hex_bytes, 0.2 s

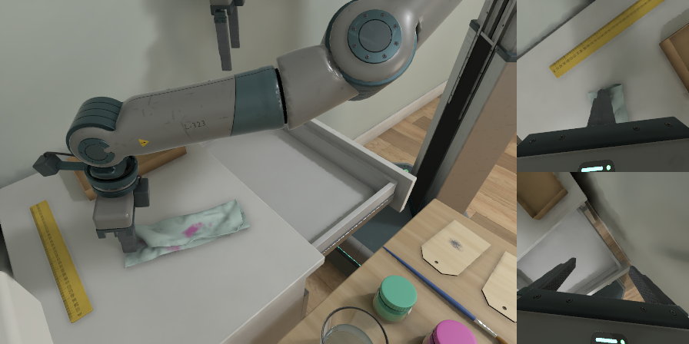R -87 358 832, 0 100 0, 11 0 99, 128. L -255 489 326, -19 98 0, -20 -4 98, 0. Camera 1268, -3 69 72, 100 4 0

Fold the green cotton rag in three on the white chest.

8007FF8008008008000008157CF79E7D4826801FFF
